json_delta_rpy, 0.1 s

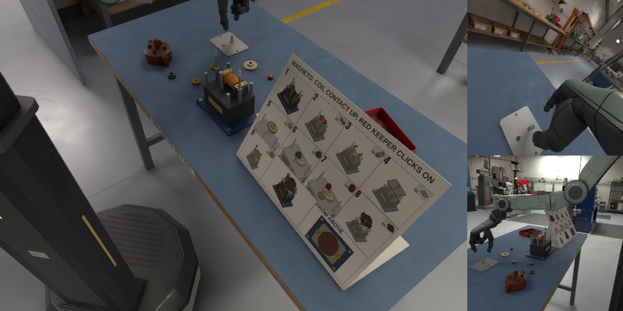R 657 -332 89, -1 0 -100, 94 -34 -1, 31, tips 20 21 149, 19 91 150, 8 52 89, -13 48 79. Base. Camera -461 -545 738, 63 12 -77, 17 -99 -2

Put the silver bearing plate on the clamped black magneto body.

{"arm": {"position": {"x": 0.2, "y": 0.2, "z": -4.8}}}
